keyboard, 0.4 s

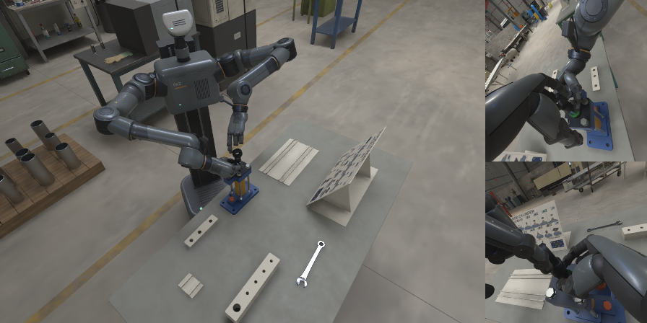R -69 826 819, 51 55 67, 72 15 -67, 8, tips 17 29 123, 25 62 124, 6 45 63, -14 43 56. L -73 754 873, 0 100 -1, 20 1 98, 50, tips 17 -1 124, 28 -93 125, 6 -44 75, -13 -41 66. Base. Camera 1839, -4 70 71, 100 6 0

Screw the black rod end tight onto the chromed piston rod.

R> d1 x8 L> a2 s3 x1 index 0 -2 0
